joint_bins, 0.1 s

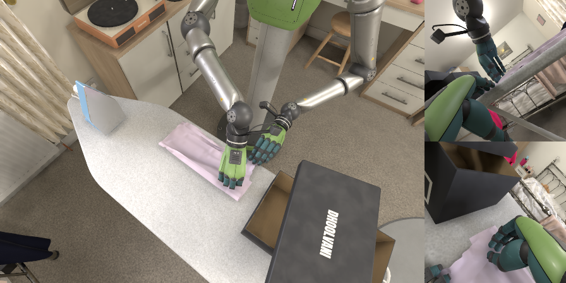R joints 71 -7 -87 50 41 -50 49, 678 158 895, 9 4 -100, 92 37 10, 5, tips 15 37 124, 21 56 125, 4 57 125, -13 57 122, -27 59 110. L joints -2 29 -31 103 -71 -28 97, 547 175 843, 77 -8 -63, -63 5 -78, 96, tips 15 12 123, 21 -106 124, 4 -108 125, -13 -107 122, -28 -104 102. Camera 900 217 1588, -39 -25 -89, -51 86 -2

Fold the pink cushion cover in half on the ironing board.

128 128 128 128 128 128 128 17 128 127 129 128 128 128 128 128 128 128 128 128 128 128 128 128 128 128 129 129 128 127 255 128 128 128 128 128 128 128 128 128 128 128 128 128 128 128
